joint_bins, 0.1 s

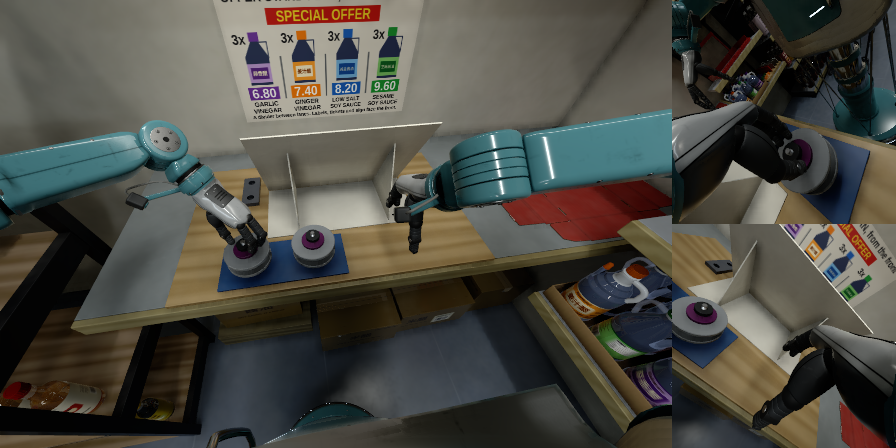R joints 112 55 -109 138 54 -77 90, 416 -191 173, 0 0 -100, 100 -1 0, 96, tips 15 -12 123, 24 105 125, 6 106 125. L joints 93 33 -100 77 129 -73 -87, 472 132 109, 0 -1 -100, 50 86 -1, 38, tips 21 -20 124, 24 -73 125, 5 -73 125. Torso joints 353. Base. Camera 130 -13 526, 65 -11 -75, -16 -99 0

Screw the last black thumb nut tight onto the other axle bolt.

128 128 128 128 128 128 128 255 128 128 128 128 128 128 128 128 128 131 129 130 129 129 125 131 118 128 128 128 127 128 128 128 128 128 128 128 128 128
